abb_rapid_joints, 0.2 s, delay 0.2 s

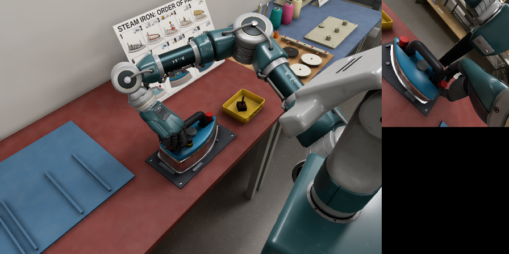R joints 111 29 -110 90 -43 105 51, 443 -89 103, 0 1 -100, -99 -12 0, 20, tips 15 29 124, 24 64 125, 6 63 125, -10 40 66, -21 39 60. Torso joints 558. Base. Camera 113 308 707, 38 -57 -72, -83 -56 0
MoveAbsJ [111.0,29.1,-109.7,89.8,-43.4,105.2,51.1], vmax, fine, tool0;
g_MoveTo 19.6;
Set_thumb [14.7,29.0,124.2];
Set_index [23.8,63.8,125.1];
Set_middle [6.0,63.4,125.3];
Set_ring [-10.1,40.3,66.1];
Set_little [-21.1,38.6,59.9];
Set_torso [558.0];
Set_base [0.0,0.0,0.0];

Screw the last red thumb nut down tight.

g_MoveTo 14.2;
Set_thumb [14.7,28.0,124.2];
Set_index [23.8,57.8,125.2];
Set_middle [6.0,55.8,125.3];
Set_ring [-10.2,40.3,66.2];
Set_little [-20.9,38.6,60.0];
